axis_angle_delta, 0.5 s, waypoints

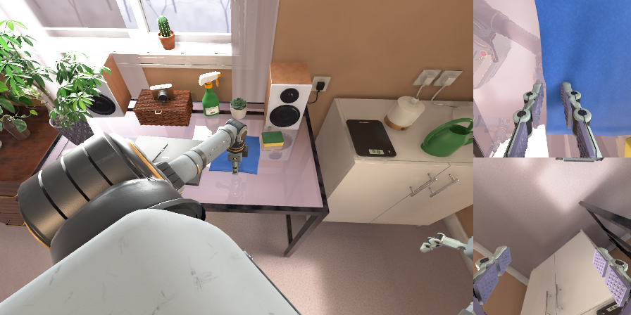R 530 -217 1015, 0 0 -100, 0 100 0, 106. L 441 427 811, 1 0 -100, 75 66 1, 25. Camera 102 53 1592, 39 43 -81, 73 -68 0

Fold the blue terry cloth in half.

right position: 0.1 0.0 0.0
left position: 0.8 0.7 -0.5; rotation: -0.65 0.76 -0.05 0.3; gripper: 0.5
